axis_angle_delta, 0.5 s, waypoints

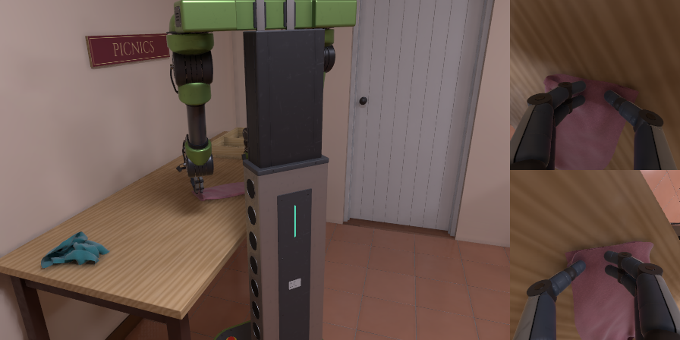R 527 -168 23, -31 0 -95, -95 4 31, 26, tips 0 -22 145, 12 21 146, -12 21 147. L 525 131 24, -31 0 -95, 95 8 -31, 26, tips 0 22 145, 12 -21 147, -12 -21 147. Base. Camera -1133 547 726, 86 -37 -34, -41 -91 -3

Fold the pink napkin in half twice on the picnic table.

right position: 0.0 0.0 0.0; rotation: -0.56 -0.06 0.83 0.2; gripper: 2.8; thumb: 0.0 -0.2 0.1; index: 0.0 0.1 0.1; middle: 0.0 0.0 0.0
left position: 1.1 0.0 -0.2; rotation: -0.09 -0.65 -0.76 0.6; gripper: 2.8; thumb: 0.0 0.3 0.0; index: 0.0 -0.1 0.0; middle: 0.0 0.0 0.0
base: 0.1 0.1 0.0
